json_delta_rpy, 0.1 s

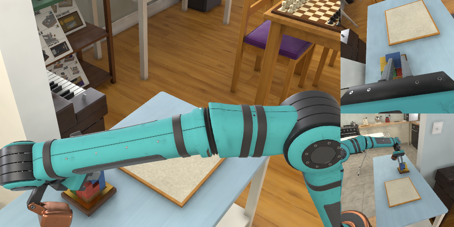R 738 285 105, -4 -71 -70, -100 6 -1, 20. Camera 240 717 808, 41 -66 -63, -84 -55 2

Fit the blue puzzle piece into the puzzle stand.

{"arm": {"position": {"x": 0.1, "y": 0.1, "z": -0.7}, "grip": 0.09}}
